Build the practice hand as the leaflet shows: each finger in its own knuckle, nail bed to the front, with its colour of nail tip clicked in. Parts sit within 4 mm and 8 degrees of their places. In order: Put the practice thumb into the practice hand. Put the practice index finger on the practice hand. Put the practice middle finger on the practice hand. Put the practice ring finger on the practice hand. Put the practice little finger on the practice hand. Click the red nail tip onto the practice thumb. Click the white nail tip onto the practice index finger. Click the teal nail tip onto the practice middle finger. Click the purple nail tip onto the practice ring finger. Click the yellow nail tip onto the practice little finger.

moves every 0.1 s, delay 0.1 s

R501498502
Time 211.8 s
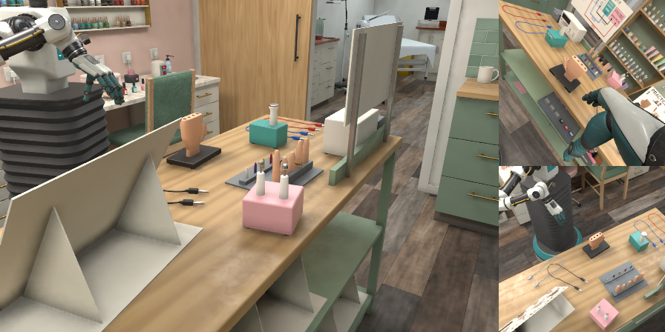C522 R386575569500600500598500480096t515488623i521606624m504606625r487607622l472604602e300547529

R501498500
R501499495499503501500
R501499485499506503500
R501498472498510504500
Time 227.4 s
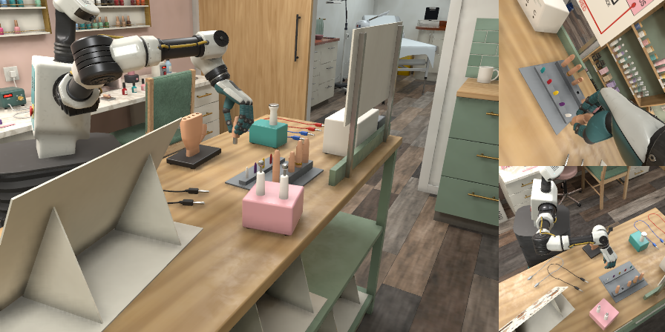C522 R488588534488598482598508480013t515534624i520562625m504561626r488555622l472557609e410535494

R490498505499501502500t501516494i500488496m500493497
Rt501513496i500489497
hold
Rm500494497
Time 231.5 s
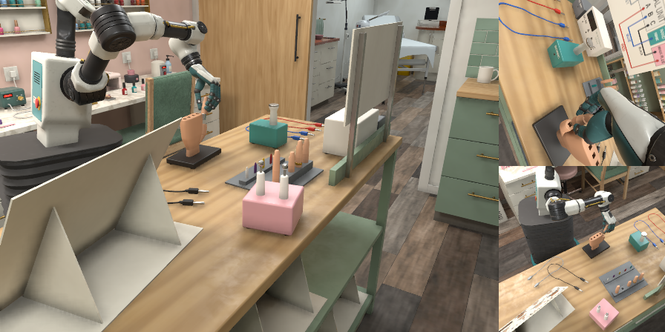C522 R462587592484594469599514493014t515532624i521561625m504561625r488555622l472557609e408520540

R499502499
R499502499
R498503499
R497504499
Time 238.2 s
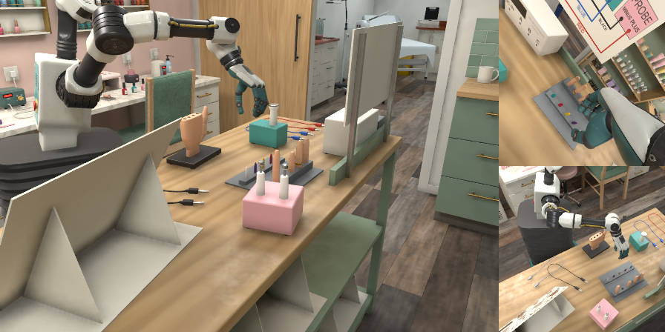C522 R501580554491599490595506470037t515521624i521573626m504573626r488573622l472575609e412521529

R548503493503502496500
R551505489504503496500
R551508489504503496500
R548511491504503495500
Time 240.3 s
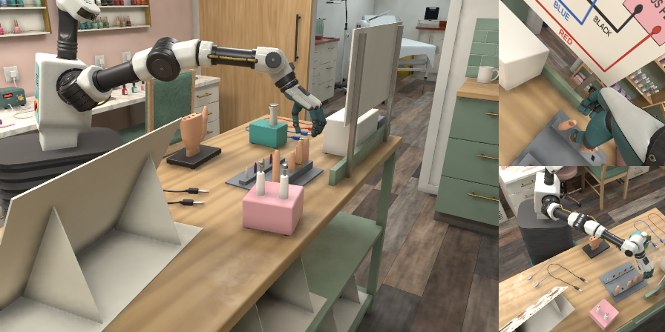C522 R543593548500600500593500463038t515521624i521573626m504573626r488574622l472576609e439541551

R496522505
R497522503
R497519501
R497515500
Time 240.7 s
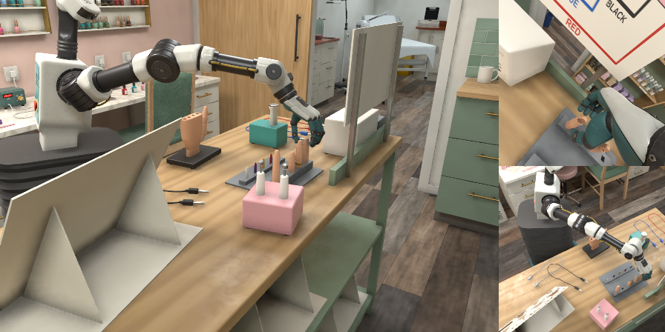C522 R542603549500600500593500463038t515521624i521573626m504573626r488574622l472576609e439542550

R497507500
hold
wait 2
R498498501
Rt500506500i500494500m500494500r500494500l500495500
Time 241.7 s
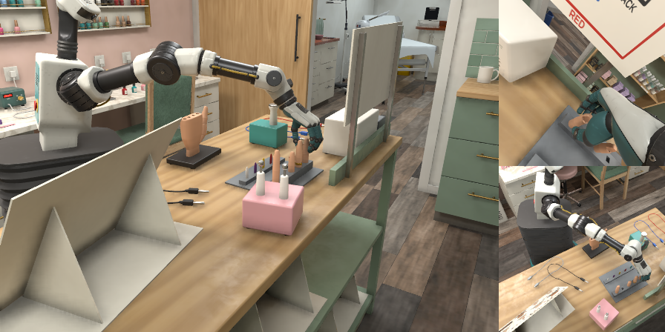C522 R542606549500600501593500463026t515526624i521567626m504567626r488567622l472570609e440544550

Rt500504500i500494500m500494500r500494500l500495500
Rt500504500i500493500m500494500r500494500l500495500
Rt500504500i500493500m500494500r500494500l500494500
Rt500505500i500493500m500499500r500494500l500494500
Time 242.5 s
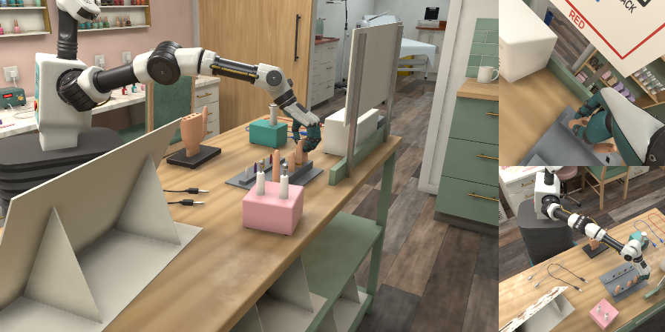C522 R542606549500600500593500463011t515531624i521554626m504560626r487552622l472555610e440544550

Rt502517495m501492497
Rt502515495
hold
hold
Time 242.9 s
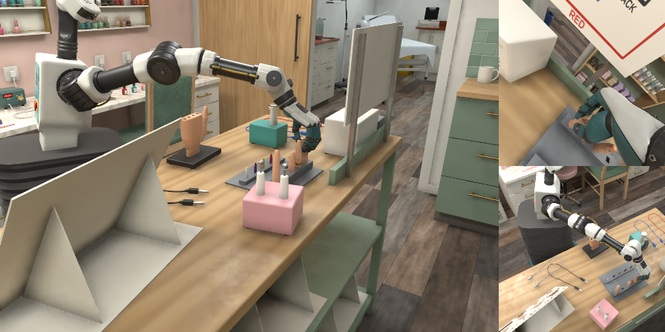C522 R542606549500600500593500463009t516534624i521554625m504560626r487551622l472553609e440544550

hold
R497497501
R497492501
R497486501
R497480501
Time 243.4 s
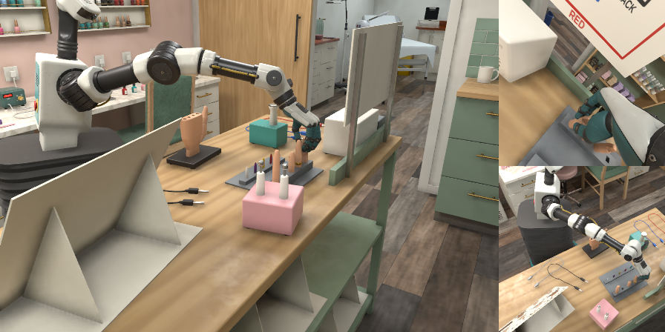C522 R542606549500600500593500463009t516534624i521555625m504560626r487551622l472553609e440543550

R496478501
R492474502t501516494i499491496m500490496
R484471504t500514496i499492497m500491496
R472470509500499500500
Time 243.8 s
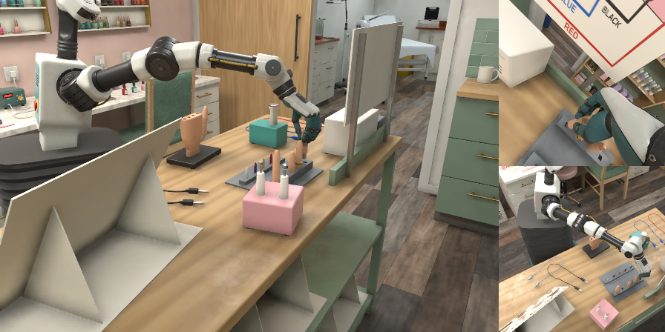C522 R542598549501600501593500463008t516534624i521555625m504560626r487551622l472553609e438540550

R460471514500498500500t500515495
R451472518500498501500t500517494i500491496m501491496
R448473519500498501500t500519493i499489496m501490496
R448476520t500520493
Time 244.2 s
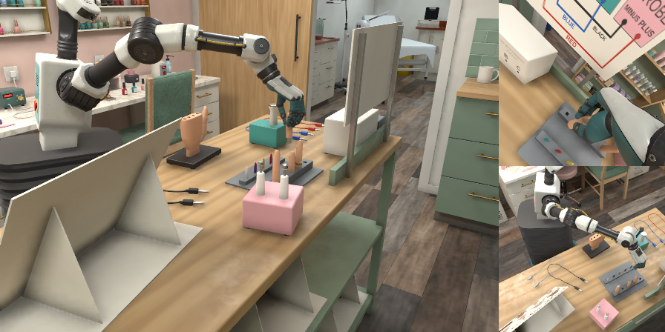C522 R528586554501600501594500465008t516534624i521554625m503560626r487551622l472553609e427526542

R449479520500498501500i499490496m501489495
R448480519500498501500
R448481518500498501500
R446482518500498501500
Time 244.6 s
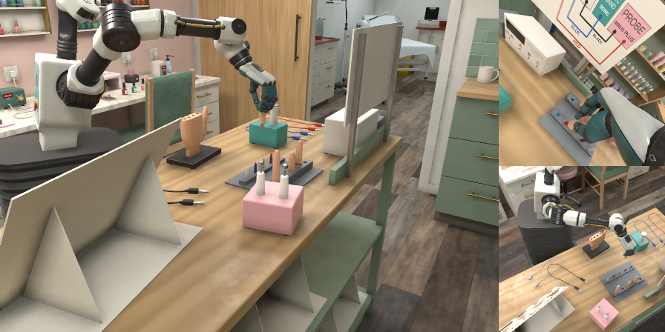C522 R507578562501600501595499468007t516535624i521553625m503560626r487551622l472553609e413519532

R445484519499498501500
R445487519500498501500
R446489520500498501500
R448489520500498501500i499492497m502488494
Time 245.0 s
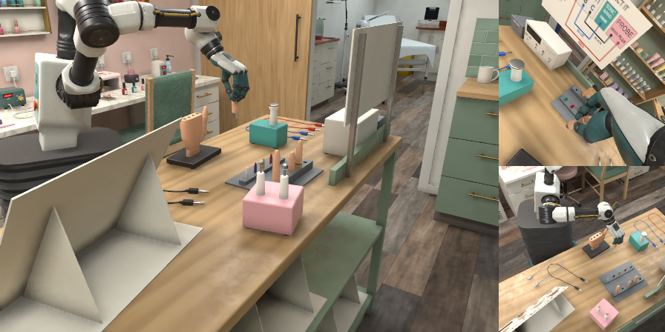C522 R486572569501600500595499470006t516535624i521553625m503560626r488551622l472553609e401516524

R450489521
R454491519500498502500
R460494516
R468498513500498501500
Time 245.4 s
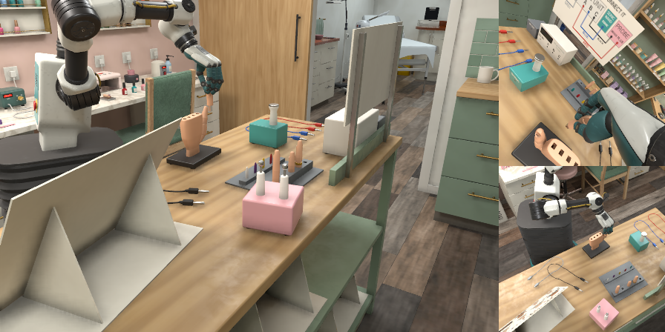C522 R466568577501600500596499472006t516535624i521553625m504561626r488551622l472553609e390511523

R477501510
R486502506t499515494i499494497
Rt499512496i499496499m501488495
hold
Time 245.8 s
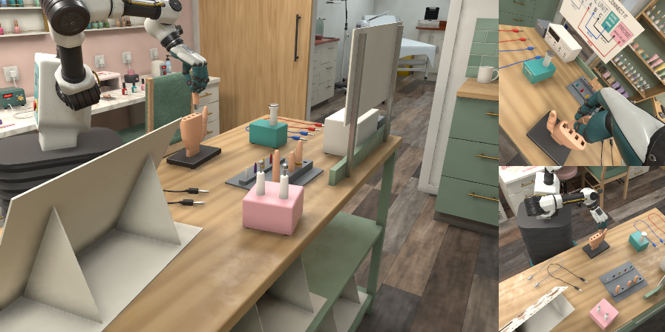C522 R456568581501600500597499474006t515535624i521552625m504561626r488551622l472553609e384508524

hold
R499498501i500496498
hold
hold
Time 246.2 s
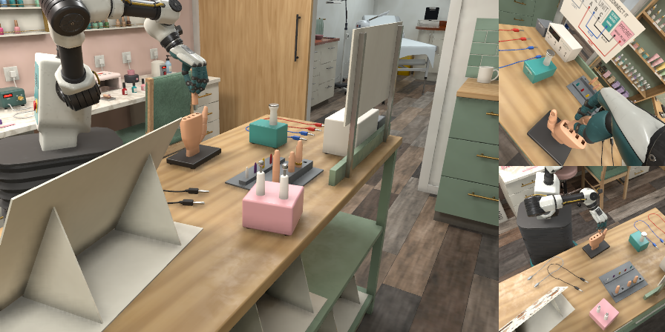C522 R456569581500600500597500474007t515534624i521552625m504560627r488551622l472553609e384508524

R499498501
R500498502
hold
R499498501
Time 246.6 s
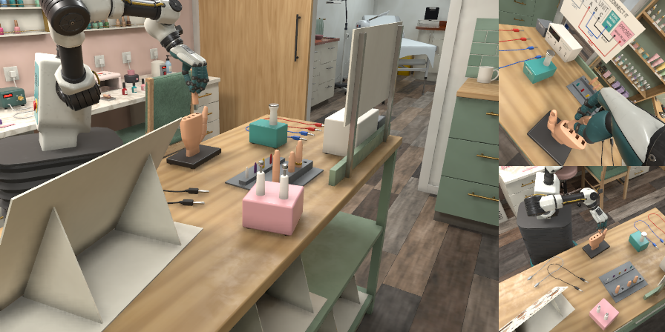C522 R456569581500600500597500474007t515534624i521552625m504560627r488551622l472553609e384508524

hold
hold
R499499501499499500500
R500501502497497500500
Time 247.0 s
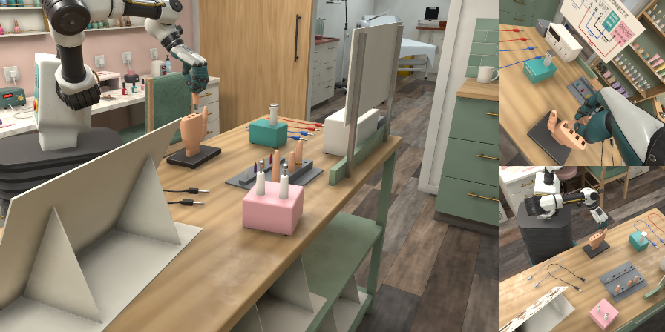C522 R457569581500600500597500474007t515534624i521552625m504560627r488551622l472553609e384508525

R501503504496496501500t501513496i499498499m501488494
R501504504495496501500
R500504503
R498504501
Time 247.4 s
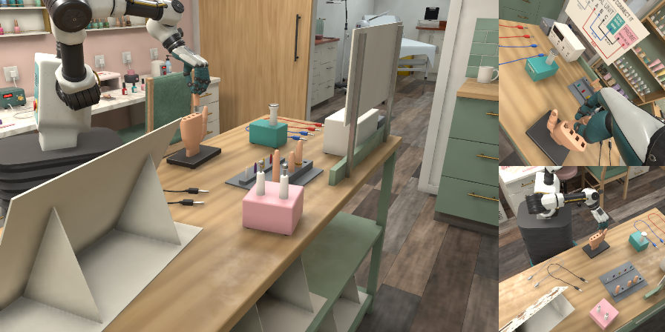C522 R457570581499600495598500479007t515534624i521553625m504560626r488551622l472553609e385506527

R498504500
R499504500
R499504500
R498504501
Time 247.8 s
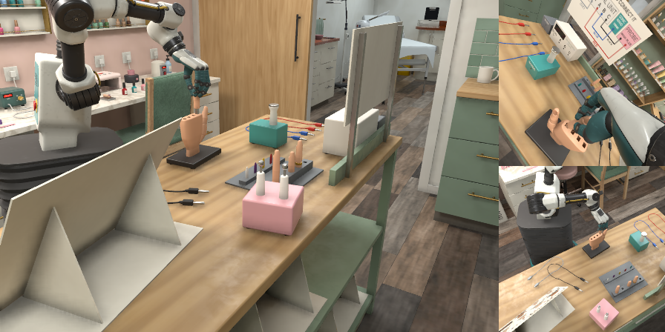C522 R457573581499600494598500479007t515534624i521553625m504560626r488551622l472553609e386506527

R498504501
R499504501
R499505501
R499505502
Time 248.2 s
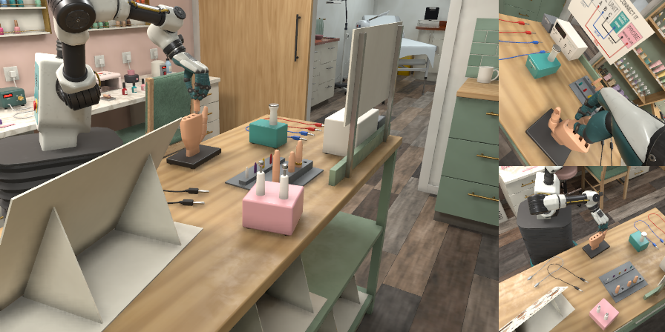C522 R457575581499600494598500479007t515534624i521553625m504560626r488551622l472553609e387507527

R499504502
R499503501
hold
R499498501t501515495m500487494
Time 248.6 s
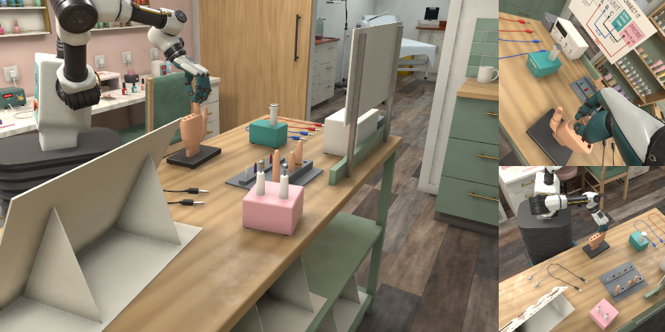C522 R458577582499600494598500479007t515534624i521553624m504560626r488551622l472553609e388507527

R499498501t501517494i500496499m500487493
hold
Rm502486493r500499500l500499500
R498498500
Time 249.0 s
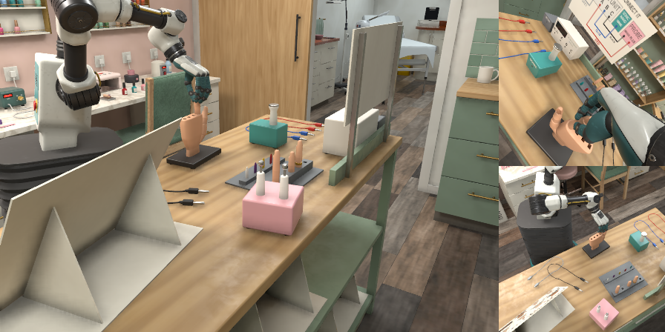C522 R458577582499600494598500479006t516535624i521552625m503560626r488551622l472553609e388507528

hold
Rm501487494
Rt500508497i500498499m500493497
Rt500499500i500501500m499500500
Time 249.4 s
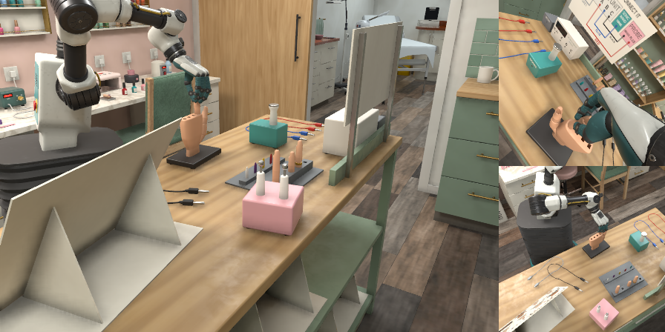C522 R458577582499600494598500479007t516535624i521552625m504560626r488550622l472552609e388507527

Rt500497500i500503500m500502500r500503500l500503500
Rt500496500i500505500m501504500r500505500l500505500
Rt500489500i500517501m501509499r500521501l500517500
Rt499486500i500519500m501513499r500523501l500520500
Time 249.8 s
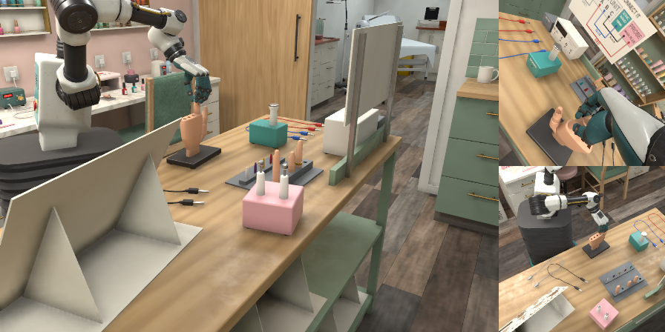C522 R458577582499600494598500479014t516531624i521556625m504563626r487554622l472556609e388507527

Rt499491500i500514500m500509499r500516499l500515500
Rm500504500r500507499l501509499
hold
Rr500501500
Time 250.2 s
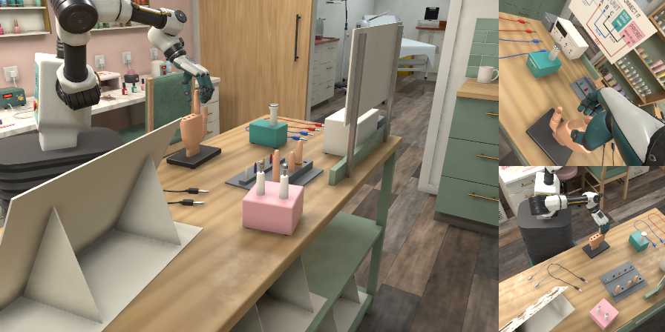C522 R458577582499600494598500479038t515520624i522573625m504574625r487574622l472574609e388507527

Rl500501500
hold
R498493501
R498485500
R499478500
R499476500
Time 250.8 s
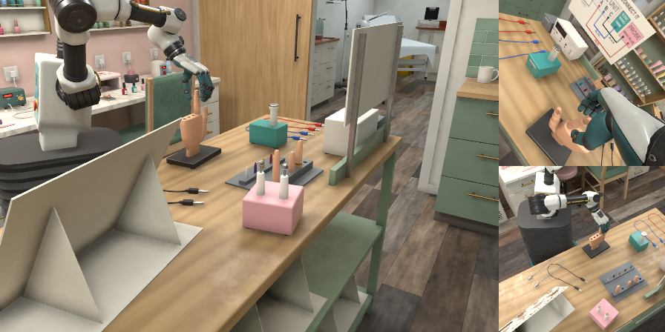C522 R457575582499600494598500479038t515520624i522573625m504574625r487574622l473576609e387507527

R501477498
R505478494500501500500
R513482484501503500500
R522490472501505500500
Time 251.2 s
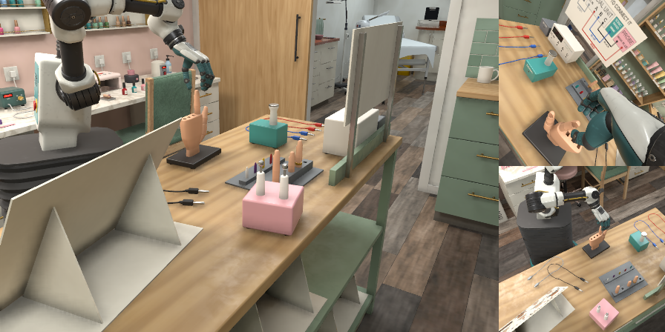C522 R459566580499600494598499479038t515520624i522573625m504574625r487574622l473576609e384506528

R529496462501506500500
R533499458501506499500
R534500458500506499500
R535502461500506499500
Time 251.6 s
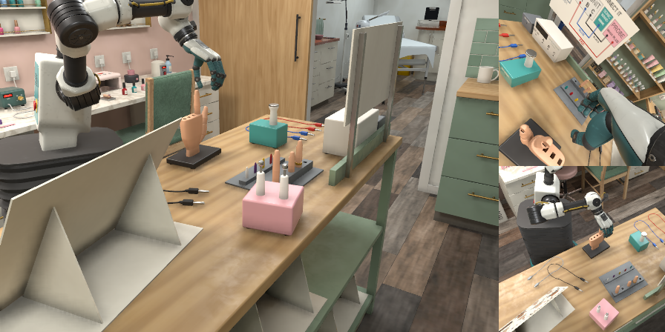C522 R470564566499600496596500472038t515520624i522573625m504574625r487574622l473576609e391517518

R535503462500506499500
R535504461500506499500
R534505459500506499500
R533507458500506499500
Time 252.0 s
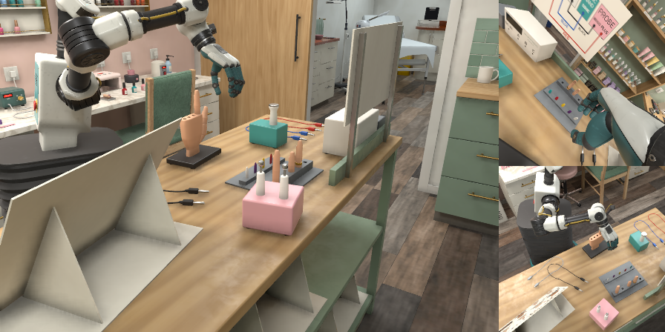C522 R485566550499600498593500464038t515520624i522573625m504574625r487574622l473576609e398528513

R532509458500506499500
R532512459500506499500
R532514461500506499500
R531517462500506499500
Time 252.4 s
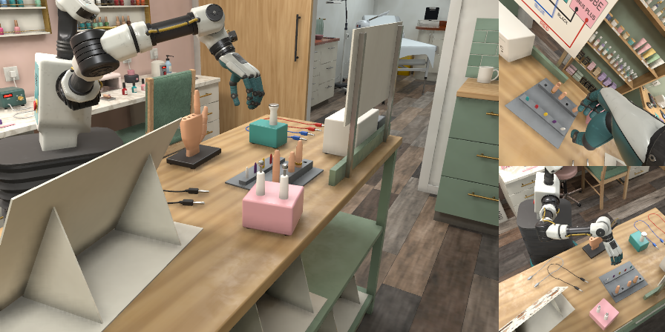C522 R498570533499600499590500456038t515520624i522573625m504574625r487574622l473576609e404533512

R530519464500506499500
R528520467501506499500
R524521473500505498500
R519522479500504498500
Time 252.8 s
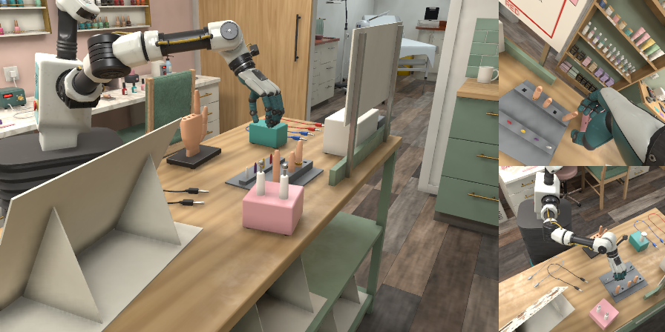C522 R511579518499600500586501449038t515520624i522573625m504574625r487574622l473576609e412535516

R512522487500503498500
R506519493500502499500
R501513498
hold
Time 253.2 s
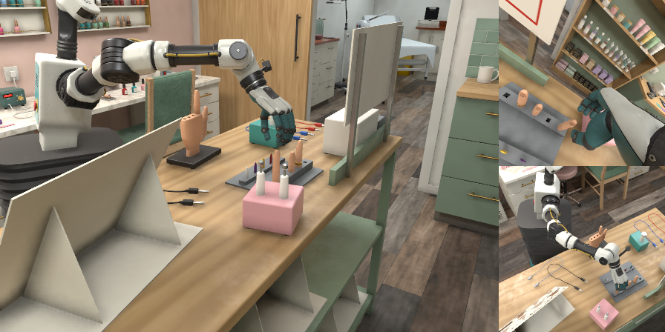C522 R518588511500600500583500445038t515520624i522573625m504574625r487574622l473576609e417539519

hold
R498498501
hold
R498500501
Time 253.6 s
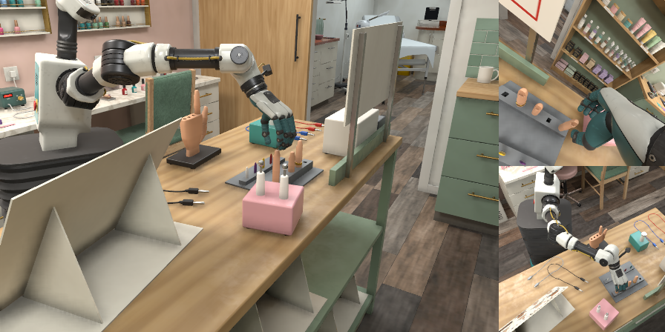C522 R518590511500600500583500445038t515520624i522573625m504574625r487574622l473576609e417539518

R497507501
R497516501
R497522501
R498523501
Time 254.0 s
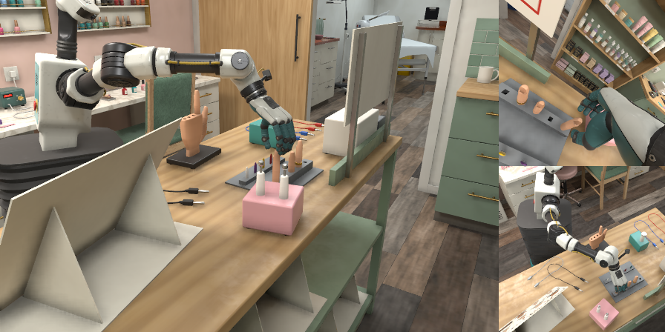C522 R518595511500600500583500445038t515520624i522573625m504574625r487574622l473576609e417541518

R498519501
R497513500
R497506501
hold
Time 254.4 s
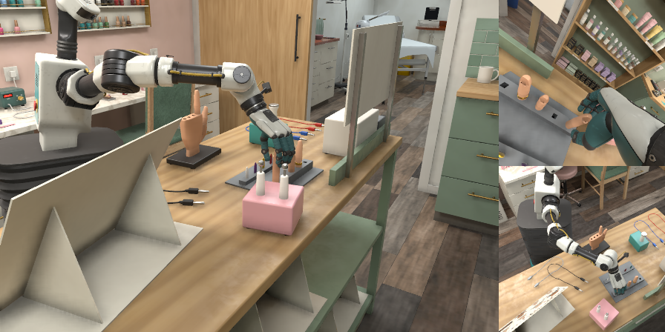C522 R518603511500600500583500445038t515520624i522573625m504574625r487574622l473576609e417545516

hold
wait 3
R497498500
hold
R497498500
